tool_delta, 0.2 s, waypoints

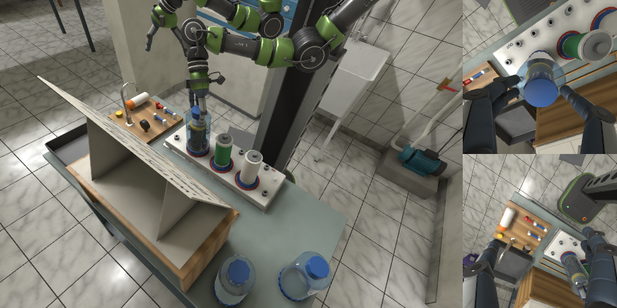R -197 446 889, 0 100 0, 100 0 1, 126, tips 0 -75 145, 12 74 146, -12 74 146. L -51 518 623, -1 100 0, 34 0 -94, 64, tips 0 41 146, 12 -39 146, -12 -40 146. Base. Camera 750, 9 76 65, 99 -12 0

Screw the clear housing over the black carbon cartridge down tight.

R500500500500500500500t500500500i500500500m500500500 L500500501499500491499t500499500i500499500m500500500 B500500500
